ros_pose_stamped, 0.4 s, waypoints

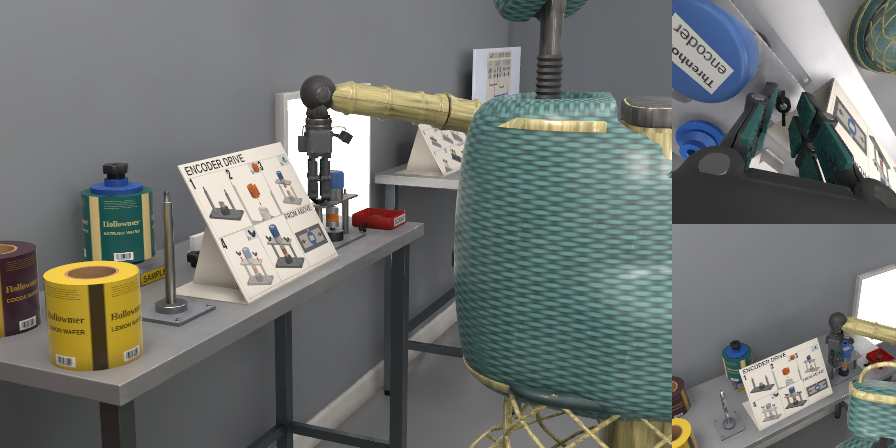R 590 -502 146, 0 1 -100, -36 93 1, 25. Camera 16 1579 519, 24 -95 -21, -97 -25 0
pose: {position: {x: 0.5897, y: -0.5025, z: 0.1464}, orientation: {x: -0.184, y: 0.983, z: 0.004, w: 0.000}}
gripper: {position: 0.0246}

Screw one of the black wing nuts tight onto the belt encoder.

pose: {position: {x: 0.5898, y: -0.5030, z: 0.1432}, orientation: {x: -0.184, y: 0.983, z: 0.004, w: 0.001}}
gripper: {position: 0.0000}
